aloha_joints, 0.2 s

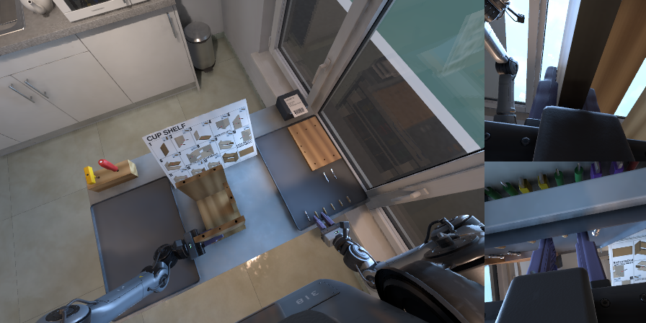R joints -11 49 -96 77 70 -14 -114, 133 -354 26, 77 0 -64, 1 100 1, 26. L joints 29 33 -117 64 43 56 -129, 248 59 126, 0 -100 2, 100 0 0, 20. Torso joints 655. Base. Camera 209 -21 960, 30 -13 -94, -40 -92 0
[0.510, 0.575, -2.046, 1.110, 0.758, 0.972, -2.248, 0.22, -0.192, 0.847, -1.679, 1.344, 1.219, -0.253, -1.991, 0.28, 0.655, 0.000, 0.000, 0.000]

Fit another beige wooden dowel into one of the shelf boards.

[0.512, 0.574, -2.048, 1.110, 0.757, 0.969, -2.250, 0.00, -0.187, 0.848, -1.677, 1.348, 1.212, -0.262, -1.999, 0.28, 0.655, 0.000, 0.000, 0.000]
